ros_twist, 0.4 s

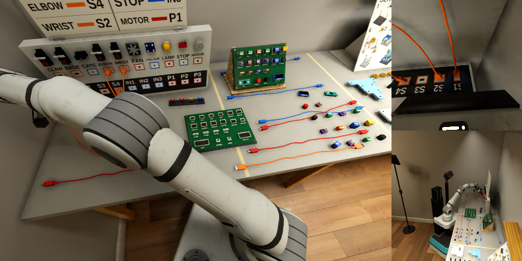R 225 761 73, 53 32 -79, -52 85 0, 15. Base. Head 21 56. Camera -10 176 498, 52 20 -83, 36 -93 0

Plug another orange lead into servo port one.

twist: {linear: {x: 0.005, y: 0.003, z: -0.004}, angular: {x: 0.00, y: 0.00, z: 0.00}}
gripper: {position: 0.000}
cmd_vel: {linear: {x: 0.000, y: 0.000}, angular: {z: 0.000}}
head: {pan: 0.00, tilt: 0.00}
